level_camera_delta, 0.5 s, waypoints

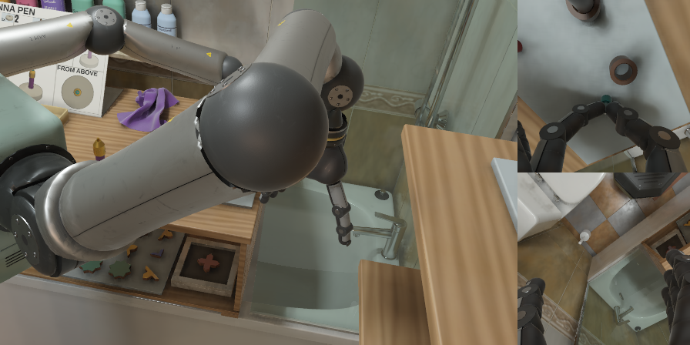R 133 537 607, 0 100 0, -74 0 67, 126, tips 0 -75 145, 23 74 147, 0 74 147, -23 74 147. L -14 822 1072, 0 100 -1, 70 0 71, 0, tips 0 11 145, 23 -98 133, 0 -6 146, -23 -96 135. Base. Camera 863, 6 61 79, 100 -10 0

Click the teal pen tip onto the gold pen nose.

R500500500500500500500 L500465501500501500500t500489495i500513508m500515492r500506504 B500500499
